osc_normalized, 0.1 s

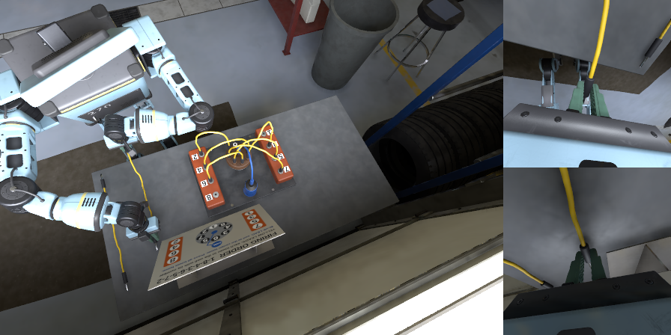R 662 -139 26, 36 -7 -93, 26 96 4, 13. L 263 -53 88, -17 -18 -97, -13 -97 20, 14. Base. Camera 899 117 1071, -25 23 -94, 56 83 6

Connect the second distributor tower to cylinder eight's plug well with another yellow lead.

[-0.002, 0.065, 0.023, 0.094, -0.007, -0.072, 1.00, 0.040, 0.039, 0.086, -0.188, 0.138, 0.038, 1.00, 0.000, 0.000, 0.000]
